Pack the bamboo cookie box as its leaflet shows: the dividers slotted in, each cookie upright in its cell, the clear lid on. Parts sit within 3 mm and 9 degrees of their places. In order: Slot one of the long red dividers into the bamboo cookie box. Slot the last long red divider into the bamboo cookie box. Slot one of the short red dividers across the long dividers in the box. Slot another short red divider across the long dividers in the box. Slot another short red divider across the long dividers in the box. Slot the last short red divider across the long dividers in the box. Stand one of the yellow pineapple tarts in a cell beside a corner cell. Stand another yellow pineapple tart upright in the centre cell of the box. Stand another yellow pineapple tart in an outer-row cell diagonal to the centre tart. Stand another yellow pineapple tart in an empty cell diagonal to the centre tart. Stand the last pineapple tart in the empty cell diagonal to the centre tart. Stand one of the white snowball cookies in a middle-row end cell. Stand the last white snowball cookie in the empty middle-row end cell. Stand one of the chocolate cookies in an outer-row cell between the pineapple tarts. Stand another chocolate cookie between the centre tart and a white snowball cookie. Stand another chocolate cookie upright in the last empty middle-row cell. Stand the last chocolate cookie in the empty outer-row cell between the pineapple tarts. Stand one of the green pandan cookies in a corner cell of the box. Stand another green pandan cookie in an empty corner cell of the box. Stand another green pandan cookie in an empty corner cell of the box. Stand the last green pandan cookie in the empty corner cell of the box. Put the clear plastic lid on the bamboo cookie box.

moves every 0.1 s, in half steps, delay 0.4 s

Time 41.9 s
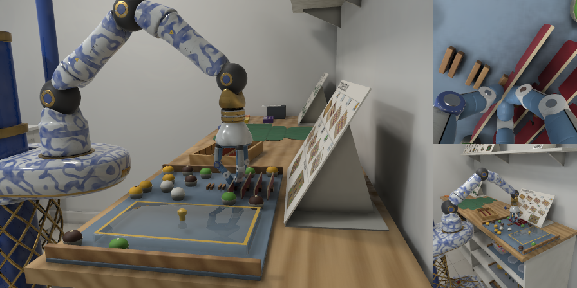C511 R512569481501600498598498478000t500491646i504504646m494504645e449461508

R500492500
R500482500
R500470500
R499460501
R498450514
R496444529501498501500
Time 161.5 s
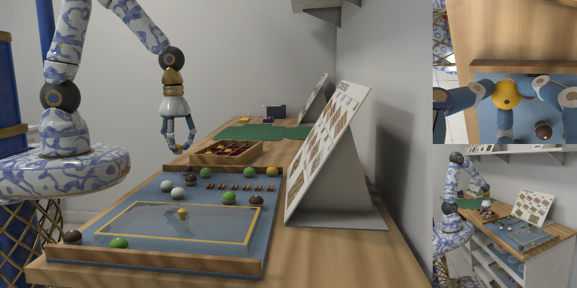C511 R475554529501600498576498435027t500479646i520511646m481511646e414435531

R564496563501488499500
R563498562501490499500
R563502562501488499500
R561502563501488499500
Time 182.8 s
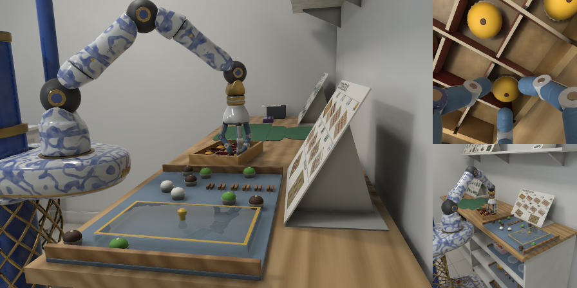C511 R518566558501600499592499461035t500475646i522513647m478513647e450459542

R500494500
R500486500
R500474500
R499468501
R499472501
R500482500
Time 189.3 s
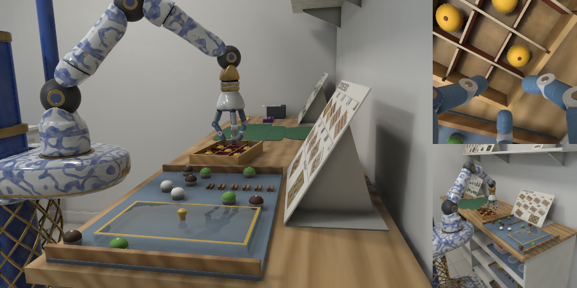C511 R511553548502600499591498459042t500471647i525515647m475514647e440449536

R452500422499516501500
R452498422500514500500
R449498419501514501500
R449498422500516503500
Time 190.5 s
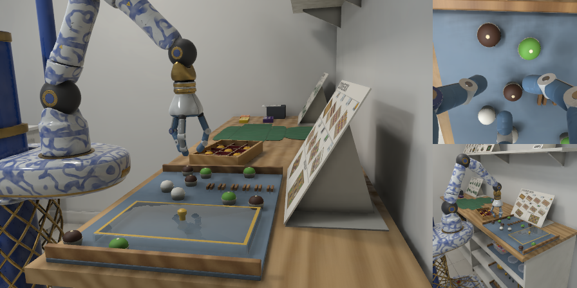C511 R480552499501600499573498432043t500471647i525515647m474515647e419437521

R475542462
R486544477499502501500
R494534489
R497522494
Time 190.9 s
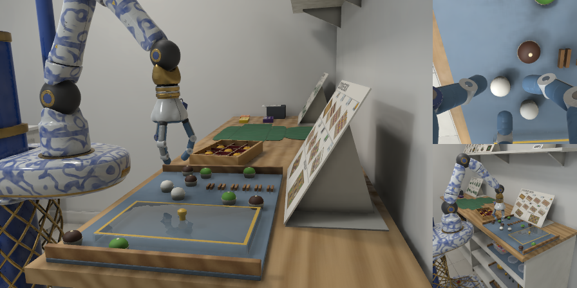C511 R471555484501600499566499425043t500471647i525515647m474515647e419438516

hold
hold
hold
R501502499
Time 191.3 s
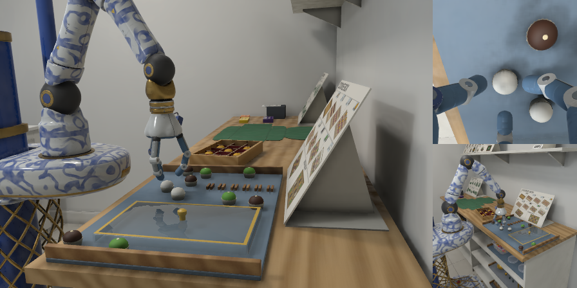C511 R469563481500600499566499425043t500471647i525515647m474515647e423440513

R503508500
R503514500
R500518500
R497520500
R500518500
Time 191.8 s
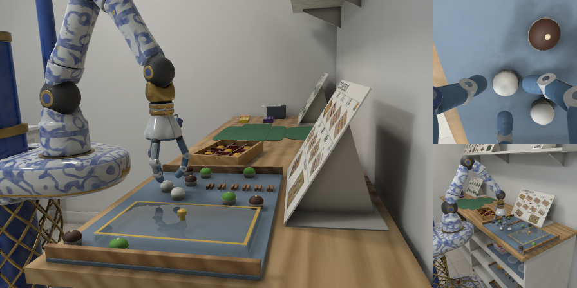C511 R469563481500600499566499425043t500471647i525515647m474515647e424441513

R500514500
R500510500
hold
hold
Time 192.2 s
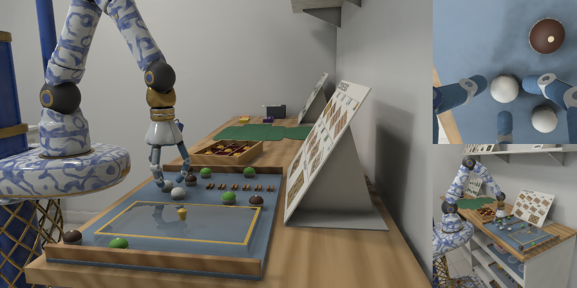C511 R470567481500600499566499425043t500471647i525515647m474515647e426442512

R500500500
hold
Rt500503500i497498500m502499500
Rt500505500i495497500m504498500
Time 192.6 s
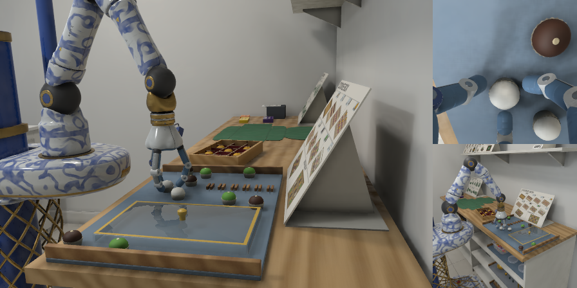C511 R470569481500600499566499425043t500471647i525515647m474515647e427443511

Rt500505500
Rt500505500i495497500m504498500
Rt500505500i495497500m504497500
Rt500505500i495497500m504497500
Rt500501499i498499499m501499499
Rt500504498i494496497m505497498
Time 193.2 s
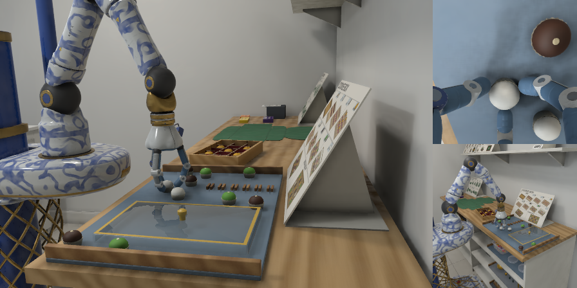C511 R470569481500600499566499425033t500476647i520512647m478513647e427443511

Rt500507497i491494495m509495496
hold
Ri492495496
R500498500
R499492501
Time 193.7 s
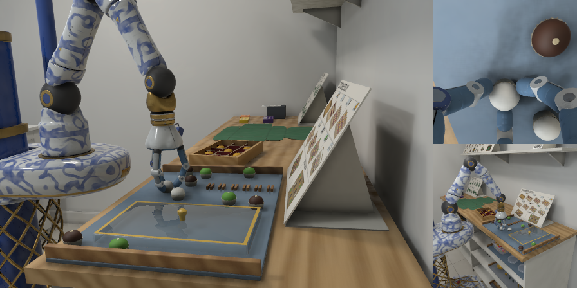C511 R470569481500600499566499425029t500478646i518511647m479512647e427443511

R499484501
R499474501
R502466504
R508458515
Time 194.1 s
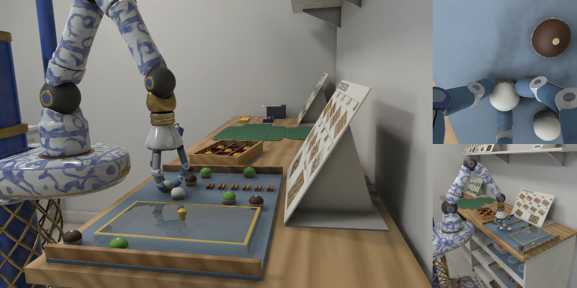C511 R470569481500600499566499425028t500478646i518511647m480511647e427443511

R514454532
R522454550
R527460562
R534474576
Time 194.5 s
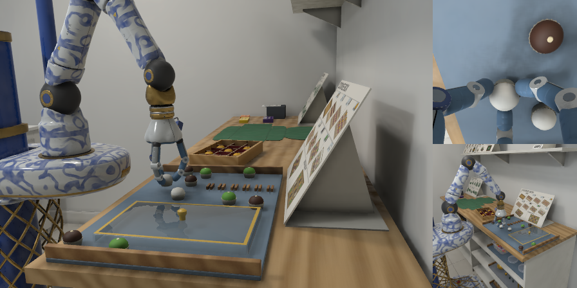C511 R470563482500600499566499425028t500478646i518511646m480511647e422440514

R538488589500502500500
R540496593
R537500593
R538500589503502500500
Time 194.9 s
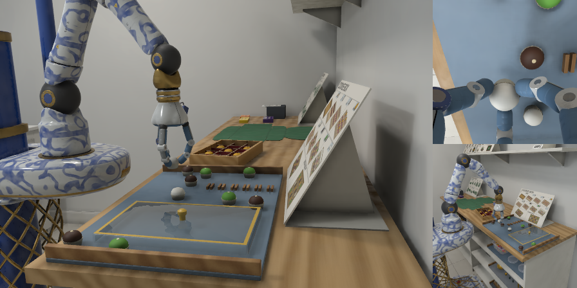C511 R475554493500600498566498425028t500478646i518510646m480511647e419437521

R540498587
R540498590
R539498592
R537500590500502500500
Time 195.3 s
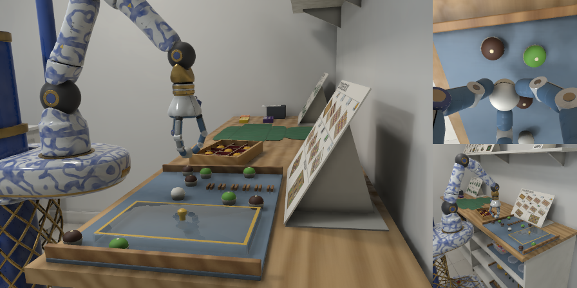C511 R483553512500600498565498424028t500478646i518510646m480511646e422438527

R537502590
R537502590501502499500
R538500589
R538498589
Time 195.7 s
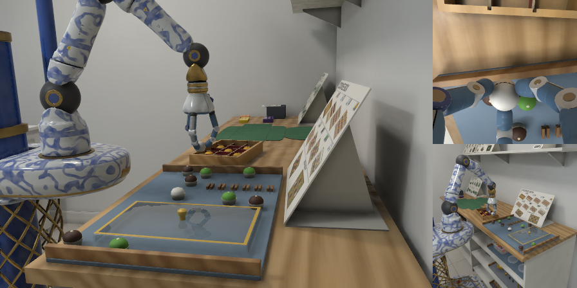C511 R491553531500600498564499423028t500478646i518510646m480511646e427440533

R538498589501502499500
R540498590
R541498591
R543500590
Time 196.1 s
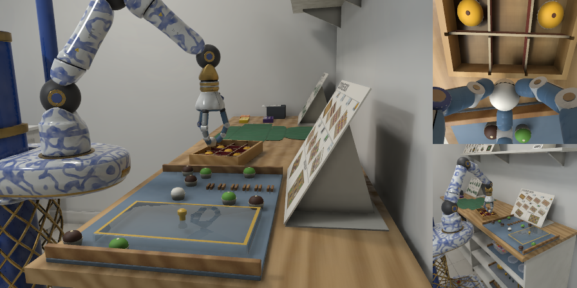C511 R499553550500600498563499422027t500478646i518510646m480511646e433445540

R541500589500502500500
R540500590
R540500590501502499500
R536504586
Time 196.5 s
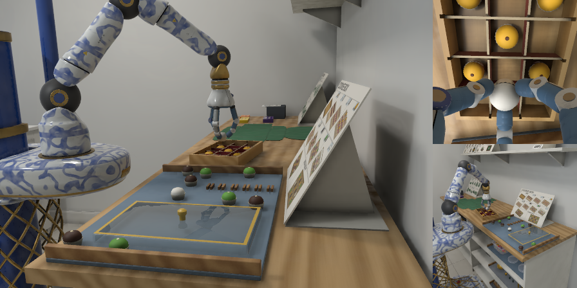C511 R508553569500600498562499422027t500478646i518510646m480511646e440451549

R529510575
R521528554
R514542535
R509544519
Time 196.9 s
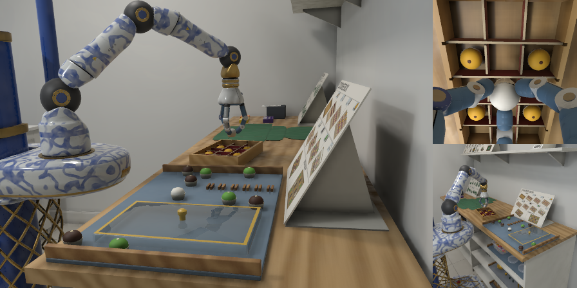C511 R517553587500600498561499421027t500479646i518510646m480511646e447462558

R506538511
R503528506
R500518503
hold
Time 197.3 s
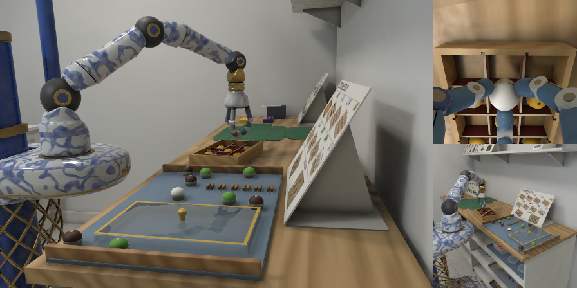C511 R521559598500600498561499421027t500479646i518510646m480511646e451471564

hold
hold
hold
R499500501t500505498i494496498
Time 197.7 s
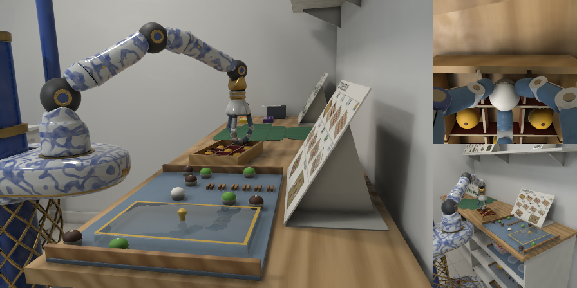C511 R521565599500600499561499421027t500479646i518510646m480511646e452473565

Ri495497498m506497497
R499502501t500504498i496497498
Ri496498498m504498498
Rt500503499
Ri496498499m503498499
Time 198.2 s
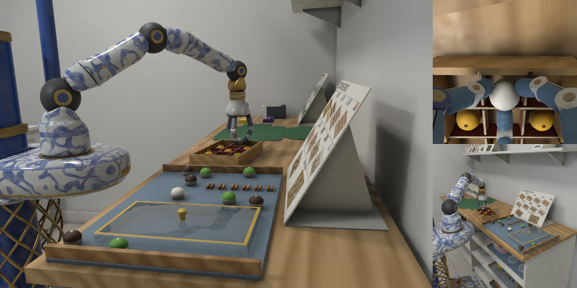C511 R521565599500600499561499421027t500478646i518510647m480511646e452473565

hold
Rt500503499
Rt500502499i497498499m502498499
Rt500501500i499499500m501499500
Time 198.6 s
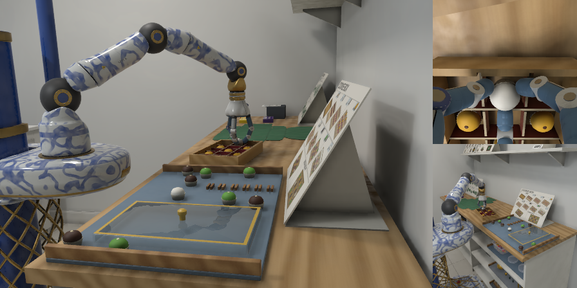C511 R521565600500600499561499421028t500478646i519511647m480512646e452473565

Rt500499500i501500500m500501500
Rt500499500i501501500m499501500
Rt500498500i502501500m498501500
Rt500498500i503502500
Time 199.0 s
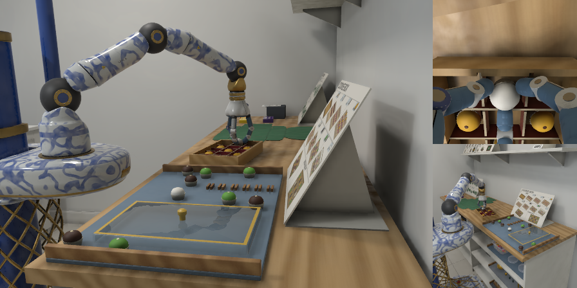C511 R521565599500600499561499421029t500478646i519511647m480512646e452473565

Rt500498500m499500500
Ri501501499
hold
hold
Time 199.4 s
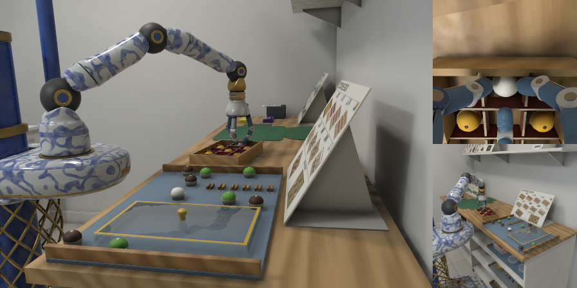C511 R521565599500600499561499421033t500476647i521512647m478513647e452473565

hold
Rt500505500i495497500m505497500
Ri492495500m509495500
Rt500505500i496498500m504498500
Rt500505500i496497500m505497500
Rt500503500i499499500m501500500
Rt500503499i495497498m505497498
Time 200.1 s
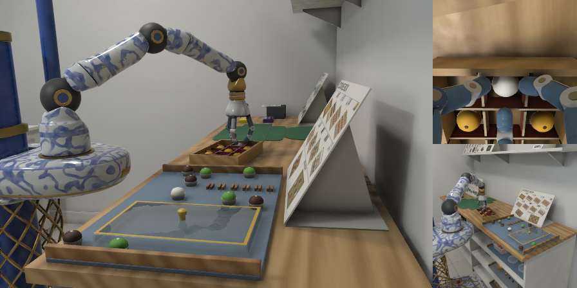C511 R521565599500600499561499421030t500477647i520512646m480512647e452473565

Rt500502500i498499500m502499500
Rt500502499i497499499m503498499
Rt500505498i495497497m506496497
Rt500501500i499500500m501499500
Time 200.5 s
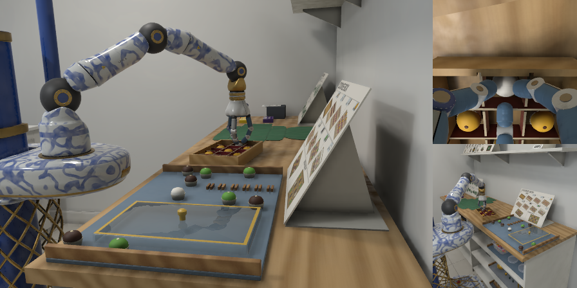C511 R521565599500600499561499421019t500482647i515509647m485509647e452473565

Rt500499501i502501501m498501501
R501500501
hold
R501500501
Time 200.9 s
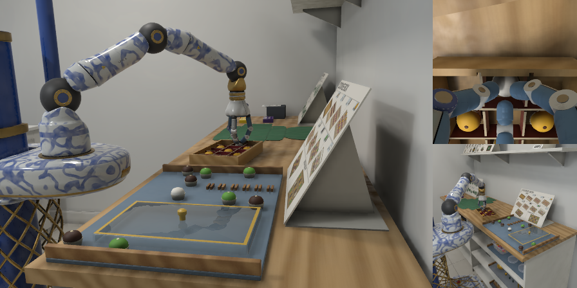C511 R521565599500600499561499421009t500486645i511506644m490506645e452473565

hold
hold
R500500500
R501502501
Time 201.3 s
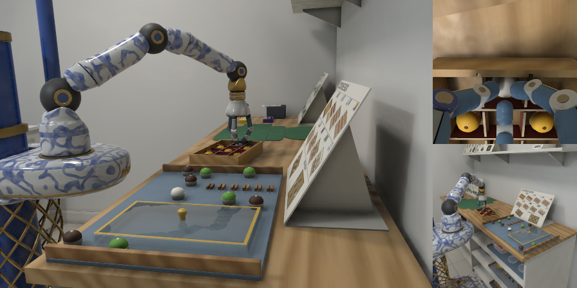C511 R521565600500600499561499421014t500485646i513508646m487507646e452474565

R501504501
R501504501
R500504500
hold
R501502499
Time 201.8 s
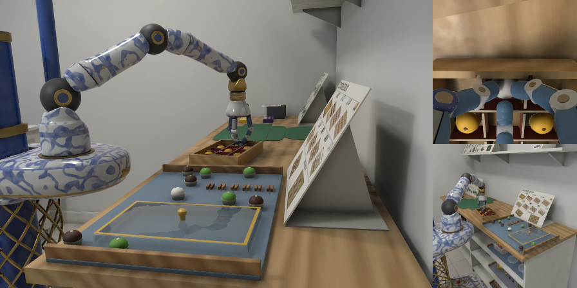C511 R522566600500600499561499421014t500484646i513508646m487507646e453474565

hold
hold
hold
R497500497m499501501
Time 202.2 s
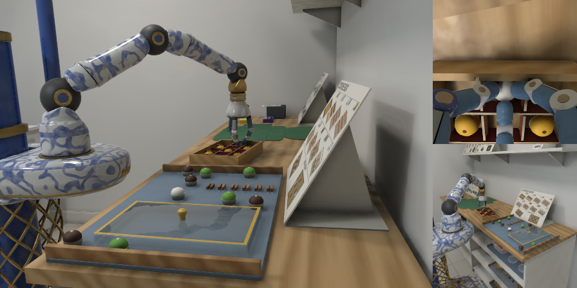C511 R522566600500600499561499421014t500484646i513508646m487507646e453475565

hold
R496500496
R496502496
hold
R497502497i500500501
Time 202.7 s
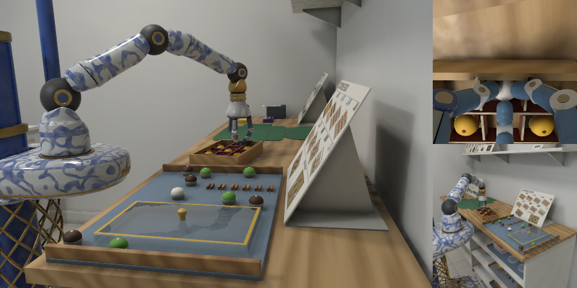C511 R522566600500600499561499421015t500484646i514508646m486508647e453474565

hold
Ri499500501
hold
hold
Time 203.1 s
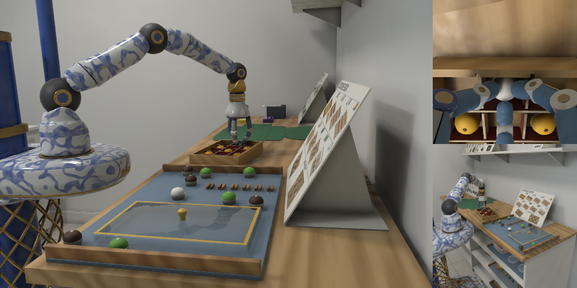C511 R521567599500600499561499421016t500484646i514508646m486508647e452473565

R500496500
R500492500i498499499
R500486500
R499478499i500500499
R499476499
R500478500
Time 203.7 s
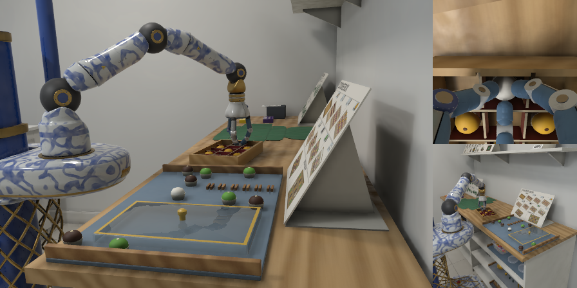C511 R521566599500600499561499421016t500484646i514508647m486508647e452473565

R501484501
R500488500
hold
hold
